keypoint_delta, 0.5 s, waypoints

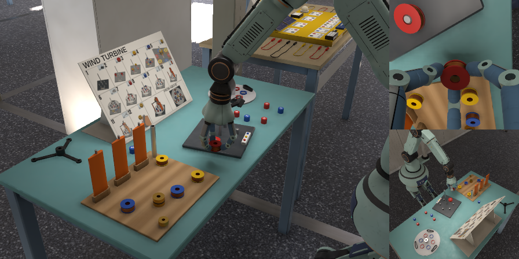R 58 637 1010, -8 100 4, 19 5 -98, 31, tips 0 -23 146, 23 13 146, -19 11 146. Base. Camera 713, 0 50 86, 100 0 0

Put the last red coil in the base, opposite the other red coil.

R591500587504501486499499514t500513495i483491492m516491492
